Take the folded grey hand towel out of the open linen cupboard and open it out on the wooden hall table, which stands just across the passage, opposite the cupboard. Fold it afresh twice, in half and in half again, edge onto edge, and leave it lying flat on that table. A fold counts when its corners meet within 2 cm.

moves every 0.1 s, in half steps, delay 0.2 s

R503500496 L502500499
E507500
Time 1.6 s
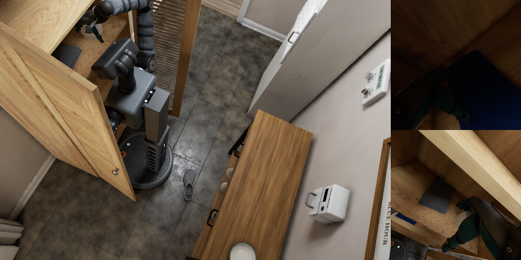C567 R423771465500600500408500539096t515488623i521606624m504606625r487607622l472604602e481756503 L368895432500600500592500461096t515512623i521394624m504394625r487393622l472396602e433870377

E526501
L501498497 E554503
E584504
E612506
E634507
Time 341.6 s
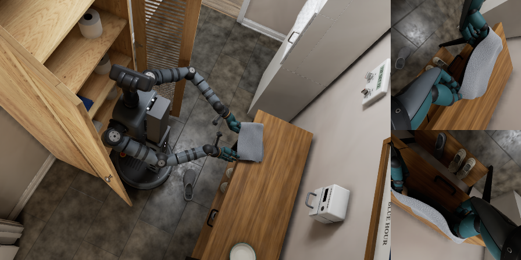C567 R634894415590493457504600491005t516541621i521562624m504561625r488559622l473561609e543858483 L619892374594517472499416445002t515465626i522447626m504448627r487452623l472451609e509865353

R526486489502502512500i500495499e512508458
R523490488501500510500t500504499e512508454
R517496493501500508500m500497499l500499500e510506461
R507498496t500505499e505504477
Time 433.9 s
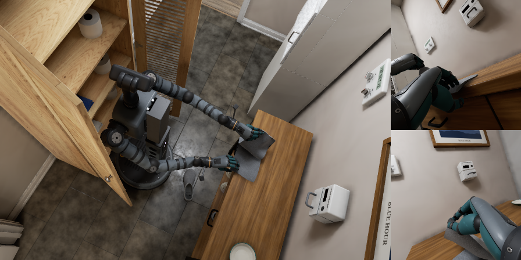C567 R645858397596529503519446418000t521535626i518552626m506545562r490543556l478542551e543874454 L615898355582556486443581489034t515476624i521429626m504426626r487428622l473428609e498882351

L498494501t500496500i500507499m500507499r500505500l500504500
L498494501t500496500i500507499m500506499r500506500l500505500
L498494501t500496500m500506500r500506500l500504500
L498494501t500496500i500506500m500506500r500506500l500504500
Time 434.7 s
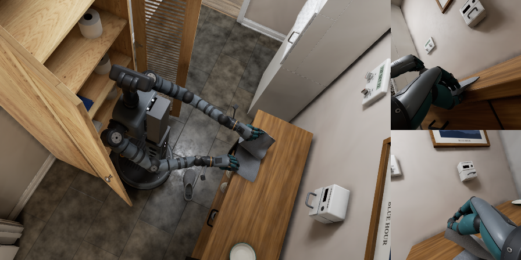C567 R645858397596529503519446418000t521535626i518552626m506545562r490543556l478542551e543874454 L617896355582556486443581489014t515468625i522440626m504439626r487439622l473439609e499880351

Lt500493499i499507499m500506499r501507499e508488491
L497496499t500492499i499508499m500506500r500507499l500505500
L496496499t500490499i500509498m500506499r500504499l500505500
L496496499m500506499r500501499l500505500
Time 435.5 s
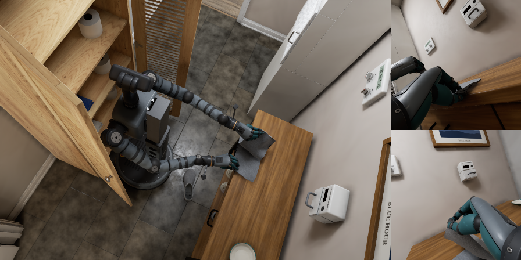C567 R645858397596529503519446418000t521535626i518552626m506545562r490543556l478542551e543874454 L617894355582556486443581489007t514469627i522446627m503447627r487444622l471447610e500879350

Lt502476493i499511496m501505496
Lt503474493i499512496m500507497r500502499l501502499
Lt503475492l501503499
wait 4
R505502515488498508500 L494500489501502502500
R514508531475494514500 L490496482504506505500
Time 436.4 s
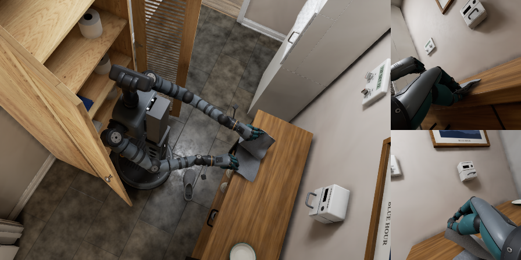C567 R645858397596529503519446418000t521535626i518552626m506545562r490543556l478542551e543874454 L617894355582556487443581489005t514467626i522448626m503446627r487445621l471446610e500879350

R519512538470494516500 L488496475504508505500
R516516537470494516500 L487496473504506505500t502478493
R512518536471492516500 L486496471506506504500i498511496m501506497
R509522533471492516500 L486496469506508504500t502481494i498510496
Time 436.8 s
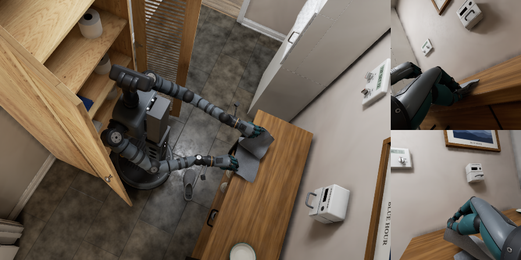C567 R649860404592539500528434430000t521535626i518552626m506545562r490543556l478542551e543873456 L616893352580558485441580494004t514466626i522448626m503446627r487446621l470448610e498879347

R507526534471492516500 L485496467506508504500t502480494
R505530534471492516500 L484494463506508504500t502482495i499509497r500499501
R504536532471492516500 L485494461505508503500t502485496i499506498m501505498
R502540533474492517500 L485496459505508503500
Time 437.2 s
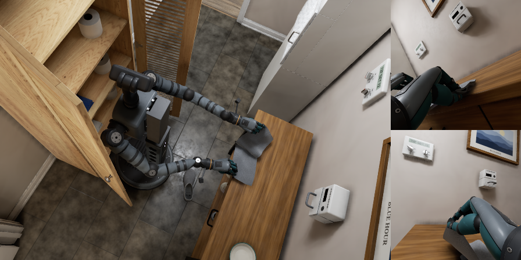C567 R651866411587550495540425448000t522535626i518552626m506545562r490543556l478542551e543873459 L613893345577562484438578501003t514466626i521450626m503447627r487446621l471449610e496878341

R498546532476492518500 L483498455506508504500t501485496
R493550532476492518500 L483498453505508503500r500501500
R490550526478492516500e494506515 L483498453505508503500
R488546521482492514500e496504514 L483500459507508502500
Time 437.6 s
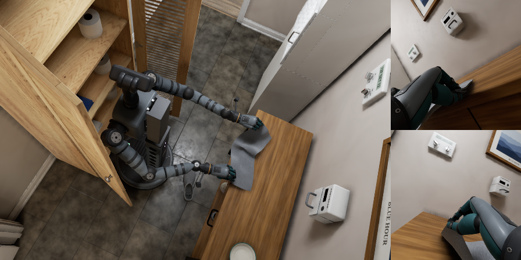C567 R651878419578561488555423468000t523535626i518552626m506545562r490543556l478542551e542875462 L609892334574565482436576509004t514466626i521449626m504447627r487445622l472450609e494876336

R484542516485494511500e493508511 L484500463505508503500r500501500
R481538513488494508500e490512508 L487500466503506501500
R481532513489492506500e492512507 L488502470503504501500
R482528508491494505500e494508506 L489502478504504501500r500501500
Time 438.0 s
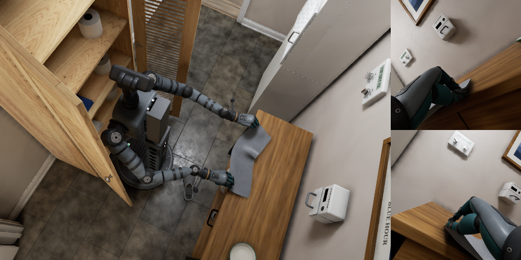C567 R649887423574565485562425479000t523535626i518552626m506545562r490543556l478542551e540877465 L607892327572567480435575515004t515466626i521448626m504447627r487446622l472450609e492875333

R487516504495496504500 L491502486t501484495
Lt501483495i500508497m500505497
Lt501481495i499509497m500506497r500501499
Lt501480494i499510497r500502499
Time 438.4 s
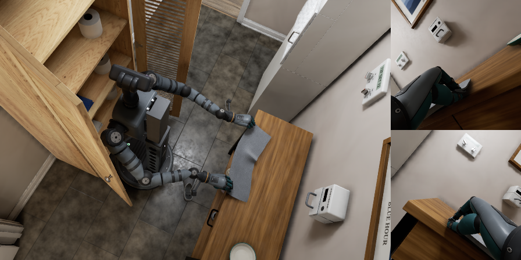C567 R646892424573567484565426486000t523536626i518552626m506545562r490543556l478542551e538879467 L605892323572567480435574517003t515466626i521448626m504447627r487447622l472450609e491875331

Lt502479493i499510496
Lt502478493i499512496m501507497r501501500
Lt502478492
hold
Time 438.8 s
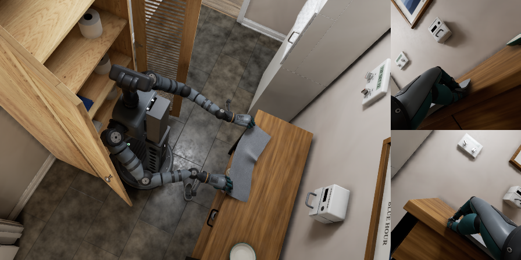C567 R646892424572567484566426486000t523535626i518552626m506545562r490543556l478542551e539879467 L605892323571567480435574518003t515465626i522447626m503446627r488447621l471450609e491875331

Lm501507496
Rt494521493i501486495
Rt493510497i499499500m500497508r500499502
Rt493487501i500519503m499499529r500492516l503495508
Rt495470501i502541501m498526556r498508551l503495532
Rt497460499i502548498m498561554r495549564l499519554
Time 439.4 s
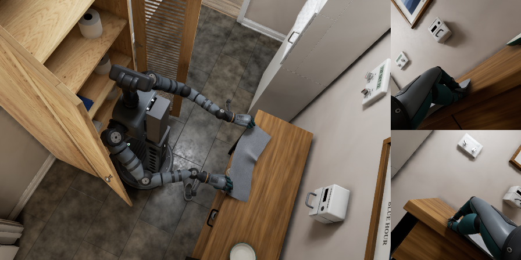C567 R646892424572567484566426486000t520536626i516554626m506543566r490542557l478542551e539879467 L605892323571567480435574518003t515465626i522447626m503446626r488447621l472450609e491875331

Rt500467497i504537496m499561533r494565549l491558547
Rt499476495m500540508r499553518l490567521
Ri502508498m500515500r502523500l494544500
Rr502512498l499518494
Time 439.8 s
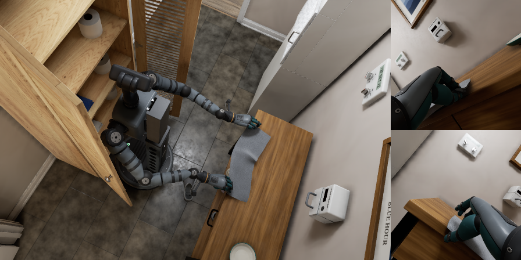C567 R646893424572567484566426486086t516498625i519600626m504598626r485588624l475572610e539879467 L605892323571567480435574518003t515465626i522447626m503446626r488447621l472450609e491875331

Rm500502500l500507497
Rt500499500l501504498 Le503510510
Le502520518
Le502522525
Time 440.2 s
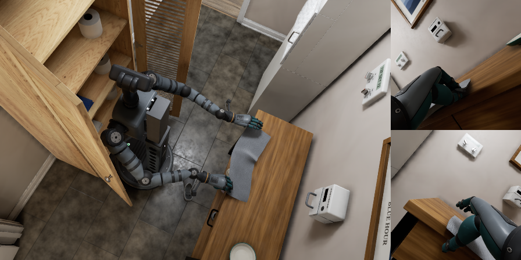C567 R646892424572567484566426486096t515488623i521605624m504606626r487606622l472603603e539879467 L605892323571567480435574518003t515465626i522447626m503446626r488447621l472450609e490876332

Le502522527
Le502522527
Le504518524
hold
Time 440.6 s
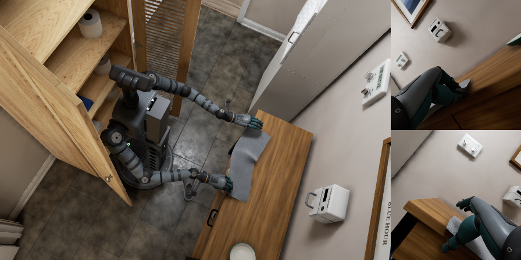C567 R646892424572567484566426486096t515487623i521606624m504606625r487606622l472604603e539879467 L605892323571567480435574518003t515465626i522447626m503446626r488447621l472450609e490881337

hold
hold
hold
hold
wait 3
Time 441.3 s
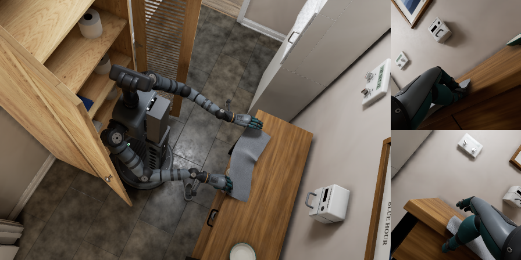C567 R646892424572567484566426486096t515487623i521606624m504606625r487606622l472604603e539879467 L605892323571567480435574518003t515464626i522447626m503446626r488447621l472450609e490882338

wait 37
R496500499t500503501i500498501m500498500r500498500l500499501
R495502497499502498500t500506502i500495501l500498501
R494504496m500495500r500496500l500497502e502498499
R492504494t500506501i500499500m499500500r500494500l500497502e504496501
R492502496501500497500t500508502i500501500m499500500e502498499
R494502496t500503500i501502499m500496500r500497500l500499500e501500496
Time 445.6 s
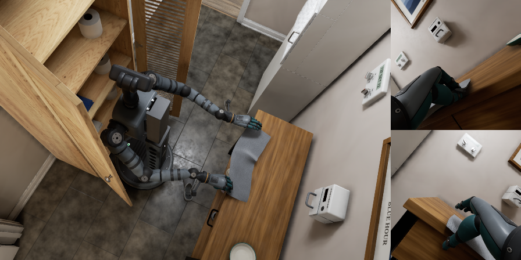C567 R645893423573567483565425486091t515493625i520597627m504602625r487602622l472601604e538879468 L605892323571567480435574518003t515464626i522447626m503446626r488447621l472450609e490882338

R494504496499500498500t500502500m500495500r500496500l500497502e501500496
R494504494499500496500t500500499i500498499m500493500r500496500l500495502e501500496
R494502496t500501499i500498499m500495500r500496500e499500498
R492502496499502496500t500502500i500495500m500495500r500496500l500498501e499502496
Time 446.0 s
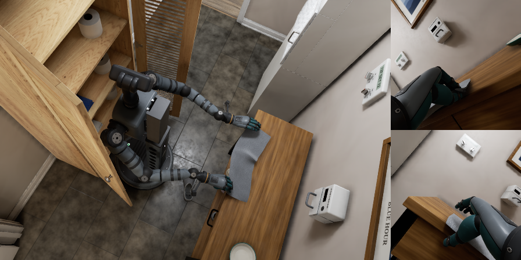C567 R645894422574565483563424485086t515498625i521598626m504598625r487597622l472596607e538879468 L605892323571567480435574518003t515464626i522447626m503446626r488447621l472450609e490882338

R492504496499502496500t500503500i500496500m500495500r500496500l500497501e499502496
R494504496499502496500t500504500i500495500m500495500r500496500l500495502e501502496
R494504496t500506500i500496500m500495500r500496500e501502496
R495504497499500496500i500494500m500495500r500495500l500495501e501500496
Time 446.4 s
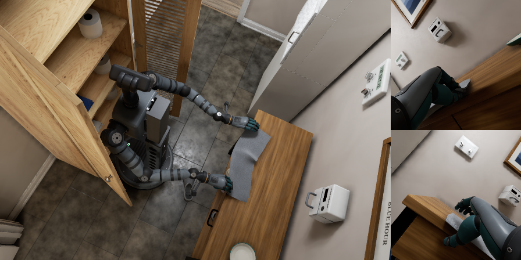C567 R644895421576563481561422485075t515502625i521592626m504591625r487591622l472591609e538879468 L605892323571567480435574518003t515464626i522447626m503446626r488447621l472450609e490882338

R496502499499500496500m500495500r500495500e499500498
R496502501501502496500t500505500i500494500m500495500r500495500l500496500
R494502502t500508500m500495500r500495500l500497500e500498500
R494502502499500496500t500509500i500496500m500495500r500495500l500496500e503496501
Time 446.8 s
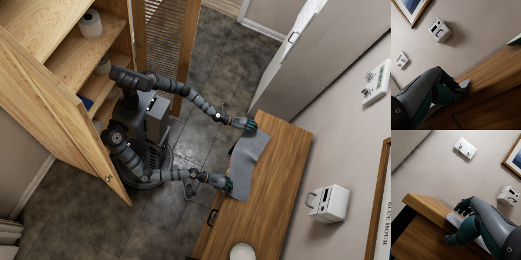C567 R644896422577561481559420485066t515506625i521586626m504586625r487586622l472586609e537880468 L605892323571567480435574518003t515464626i522447626m503446626r488447621l472450609e490882338

R496500501499500496500t500508500i500496500m500495500r500495500l500496500e502496499
R496504501499502498500t500502500i500496500m500495500r500495500l500496500e502498499
R496502501499502498500t500503500i500495500m500495500r500495500l500496500e502496499
R494502502499500498500t500503500i500495500m500495500r500495500l500496500e503498501
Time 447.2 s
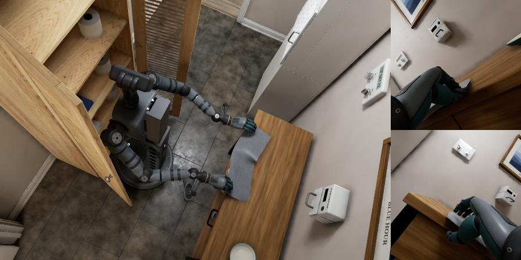C567 R643897422578559480557419485051t515515625i521581626m504580625r487580622l472581610e537879469 L605892323571567480435574518003t515465626i522447626m503446626r488447621l472450609e490882338

R494500502499500498500t500504500i500495500m500495500r500495500e503496501
R494500502499500498500t500504500i500494500m500495500r500495500l500496500e504496499
R496502501t500505500i500494500m500495500r500495500l500496500e504494499
R496502501t500505500i500494500m500495500r500495500l500496500e504496499
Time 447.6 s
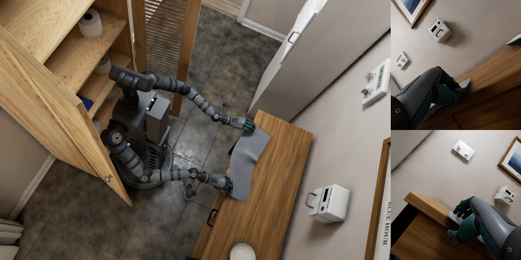C567 R643898422579558479556418486042t515518625i521575626m504574625r488574622l472576610e538879470 L605892323571567480435574518003t515465626i522447626m503446626r488447621l472450609e490882338

Rt500506500i500494500m500494500r500495500l500496500e504496499
R498496501t500506500i500494500m500494500r500494500l500495500
R500494500t500506499i500493499m500494499r500494500l500495500
R499496498t500506499i500493499m500493499r500494500l500495500
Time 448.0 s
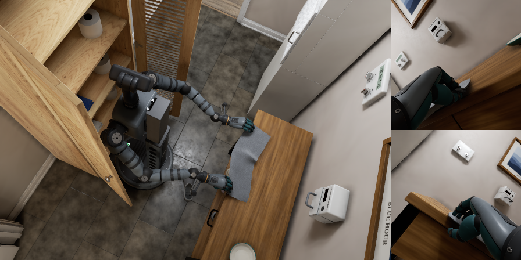C567 R643898422579558479556418486030t515524625i521569626m504570626r488568622l472571610e538878471 L605892323571567480435574518003t515464626i522447626m503446626r488447621l472450609e490882338

R499496498t500506499i500493499m500493499r500495500l500494500
R499494498t500504500i500495500r500494500l500494500
R499492498i500495500m500494499l500494500
R499492498t500503501i500495500m500494500r500494499l501494500
